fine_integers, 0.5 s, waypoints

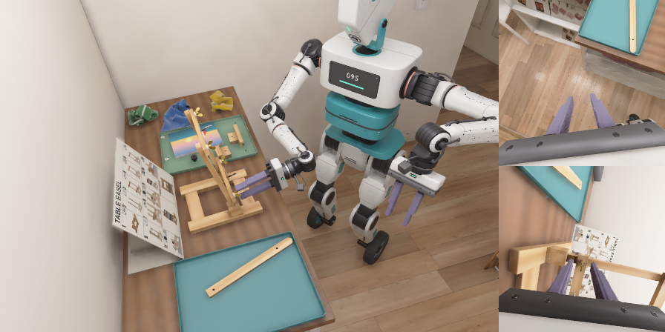R 663 -100 124, 86 -47 -22, 23 -4 97, 43. L 490 380 208, 26 -1 -97, -4 -100 0, 42. Base. Camera 1194 553 1042, -48 -54 -69, -69 72 -9
66318,-10025,12447,15526,10026,7035,4260,48994,38045,20827,31113,-663,4108,4185,0,0,0

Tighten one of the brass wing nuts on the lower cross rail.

66219,-9935,12396,8293,16002,-398,4259,49034,38027,20746,31112,-661,4109,4185,7,0,0
